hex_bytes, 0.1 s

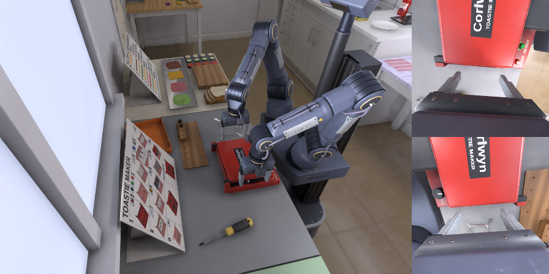R 120 785 848, 1 100 0, -98 1 -21, 90. L 175 784 590, 0 100 1, 98 0 21, 90. Base. Camera 1691, -1 69 73, 100 1 0

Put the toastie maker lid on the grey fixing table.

80A8018338008008002DC80980083A8008008002ED800800800
